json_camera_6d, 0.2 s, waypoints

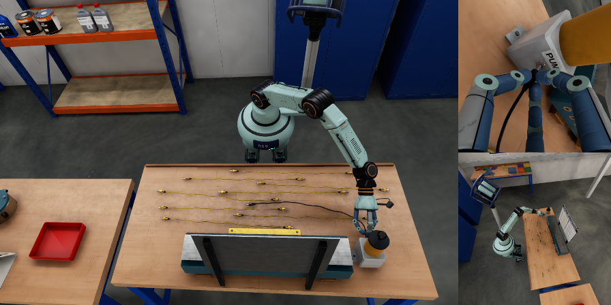R 568 327 1265, -1 100 -10, -92 -4 -39, 9, tips 0 -13 145, 8 5 145, -12 8 146. Base. Camera 1310, -10 -62 -78
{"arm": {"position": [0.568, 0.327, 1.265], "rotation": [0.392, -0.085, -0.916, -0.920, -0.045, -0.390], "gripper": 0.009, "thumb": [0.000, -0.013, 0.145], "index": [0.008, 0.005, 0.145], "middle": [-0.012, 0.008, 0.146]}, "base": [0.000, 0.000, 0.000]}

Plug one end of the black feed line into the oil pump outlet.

{"arm": {"position": [0.568, 0.329, 1.262], "rotation": [0.392, -0.086, -0.916, -0.920, -0.045, -0.390], "gripper": 0.000, "thumb": [0.000, -0.011, 0.144], "index": [0.008, 0.005, 0.145], "middle": [-0.009, 0.004, 0.144]}, "base": [0.000, 0.000, 0.000]}
